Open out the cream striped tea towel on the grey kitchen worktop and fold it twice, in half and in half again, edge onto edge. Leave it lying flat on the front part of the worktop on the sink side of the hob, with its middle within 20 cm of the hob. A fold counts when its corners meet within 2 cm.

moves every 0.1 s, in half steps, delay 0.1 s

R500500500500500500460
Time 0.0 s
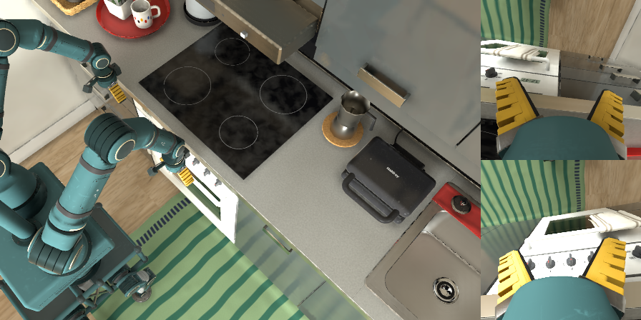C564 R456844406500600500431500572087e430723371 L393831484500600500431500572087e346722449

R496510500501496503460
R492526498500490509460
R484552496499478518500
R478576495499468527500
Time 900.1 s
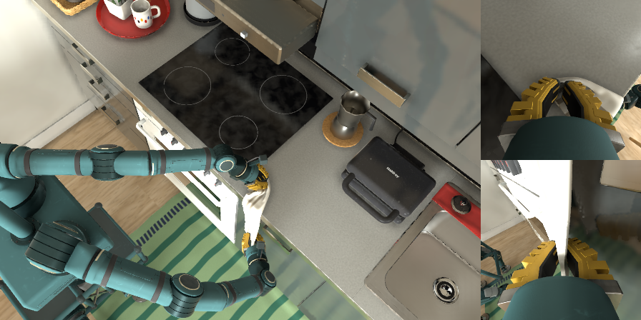C564 R522882357484536592598500517001e468809295 L530829390568573492489500401006e414779383

hold
hold
hold
hold
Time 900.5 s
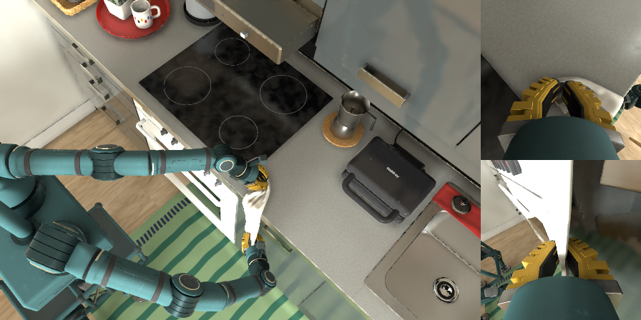C564 R522882357484536592598500517001e468809295 L530829390568573492489500401006e414779383

hold
hold
hold
hold
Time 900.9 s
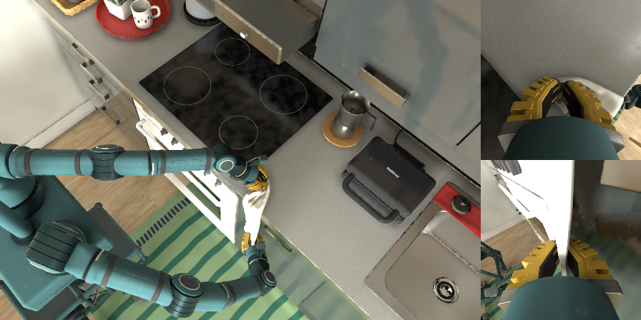C564 R522882357484536592598500517001e468809295 L530829390568573492489500401006e414779383

hold
hold
hold
hold
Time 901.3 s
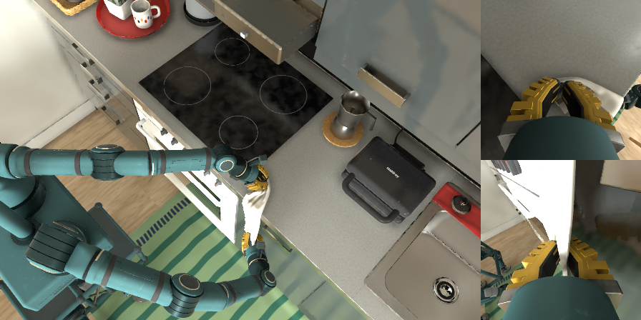C564 R522882357484536592599500517001e468809295 L530829390568573492489500401006e414779383

hold
hold
hold
hold
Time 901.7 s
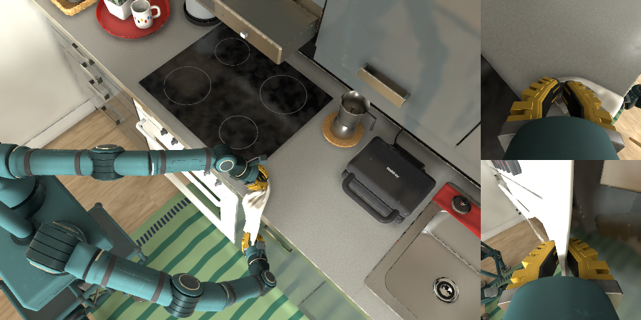C564 R522882357484536592599500517001e468809295 L530829390568573492489500401006e414779383

hold
hold
hold
hold
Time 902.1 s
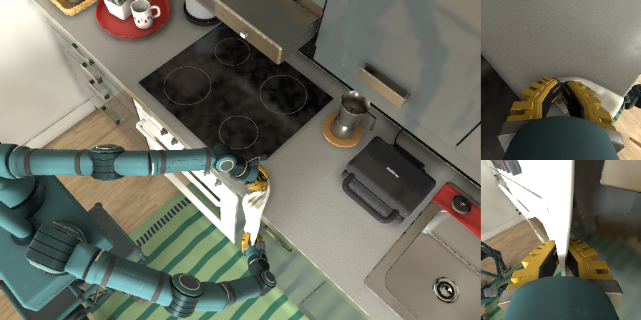C564 R522882357484536592599500517001e468809295 L530829390568573492489500401006e414779383

hold
hold
hold
hold
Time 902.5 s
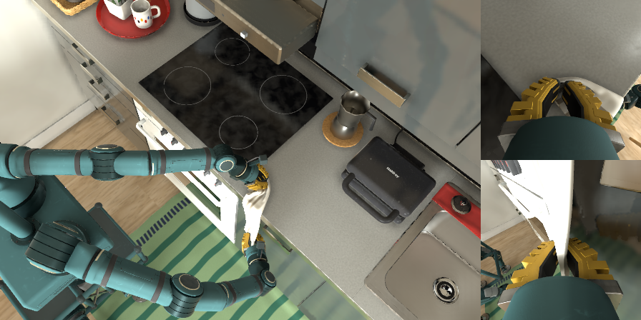C564 R522882357484536592599500517001e468809295 L530829390568573492489500401006e414779383

hold
hold
hold
hold
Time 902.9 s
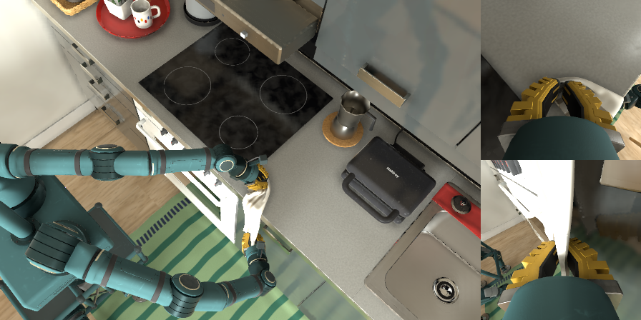C564 R522882357484536592599500517001e468809295 L530829390568573492489500401006e414779383

hold
hold
hold
hold
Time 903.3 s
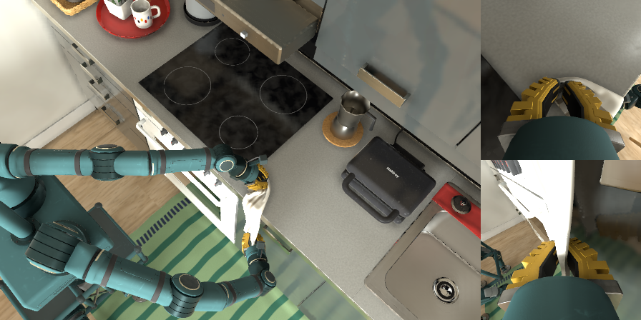C564 R522882357484536592599500517000e468809295 L530829390568573492489500401006e414779383

hold
hold
hold
hold
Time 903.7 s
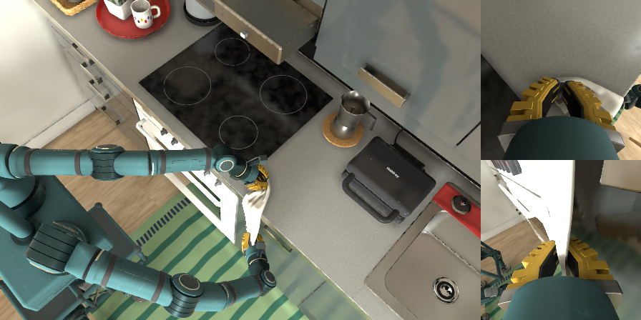C564 R522882357484536592599500517001e468809295 L530829390568573492489500401006e414779383

hold
hold
hold
hold
hold
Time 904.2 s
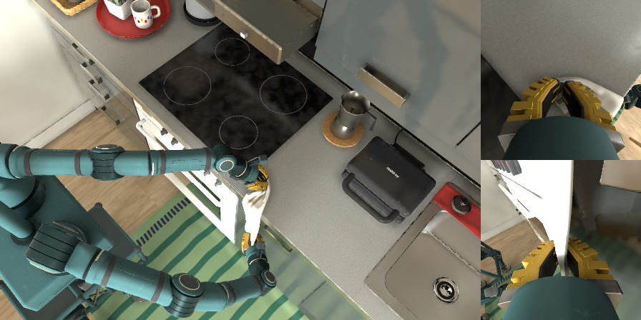C564 R522882357484536592599500517000e468809295 L530829390568573492489500401006e414779383

hold
hold
hold
hold
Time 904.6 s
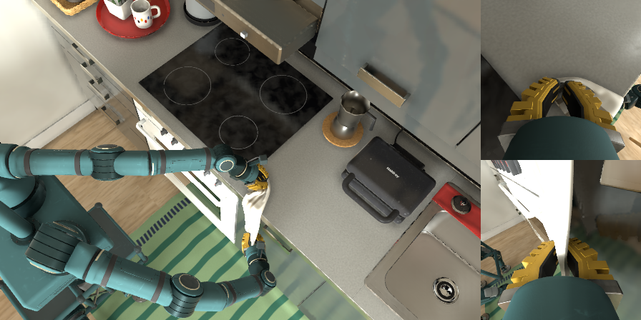C564 R522882357484536592599500517001e468809295 L530829390568573492489500401006e414779383

hold
hold
hold
hold
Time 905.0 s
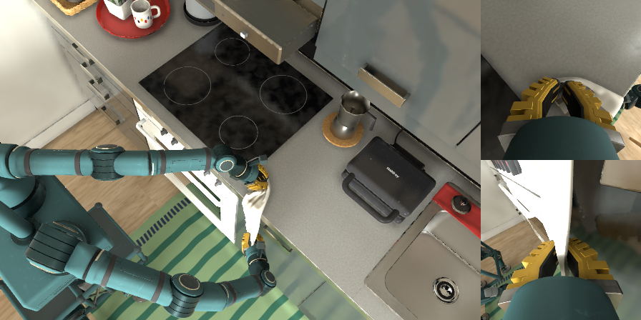C564 R522882357484536592599500517000e468809295 L530829390568573492489500401006e414779383

hold
hold
hold
hold
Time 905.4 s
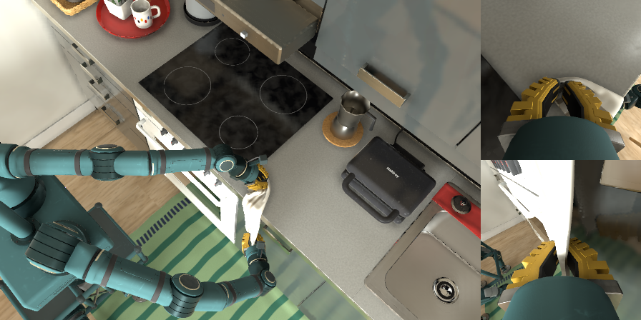C564 R522882357484536592599500517000e468809295 L530829390568573492489500401006e414779383

hold
hold
hold
hold
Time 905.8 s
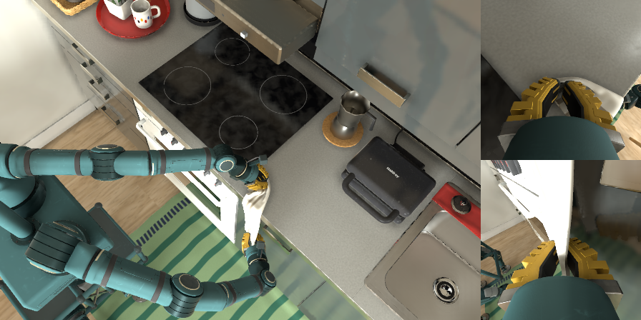C564 R522882357484536592598500517000e468809295 L530829390568573492489500401006e414779383

hold
hold
hold
hold
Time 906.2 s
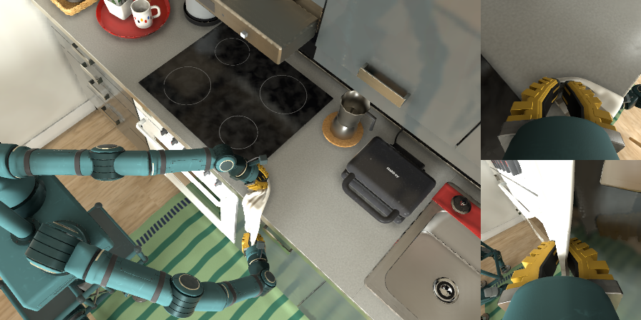C564 R522882357484536592599500517000e468809295 L530829390568573492489500401006e414779383

hold
hold
hold
hold
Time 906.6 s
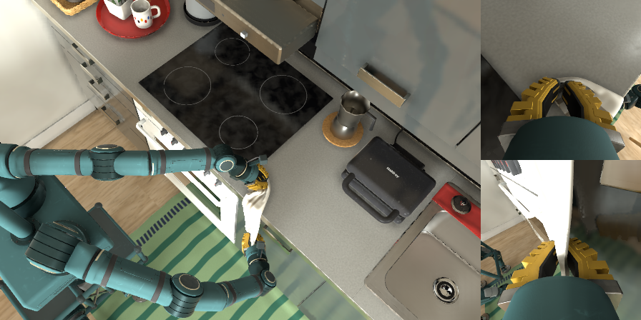C564 R522882357484536592599500517000e468809295 L530829390568573492489500401006e414779383

hold
hold
hold
hold
